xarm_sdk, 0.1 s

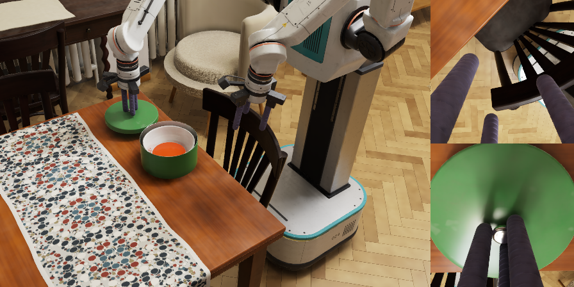R 689 -171 57, 0 -1 -100, 72 -69 1, 20. L 512 187 162, 0 -17 -99, -49 -86 15, 70. Camera 1237 976 937, -48 -61 -63, -81 59 4
right.set_servo_cartesian([689.5, -170.7, 56.6, 179.7, 0.2, 46.4])
right.set_gripper_position(146)
left.set_servo_cartesian([512.5, 187.4, 161.7, 171.6, -4.8, -29.2])
left.set_gripper_position(511)

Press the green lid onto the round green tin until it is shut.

right.set_servo_cartesian([688.7, -170.4, 75.1, 179.8, 0.2, 46.3])
right.set_gripper_position(0)
left.set_servo_cartesian([512.2, 187.5, 161.8, 171.6, -4.9, -29.2])
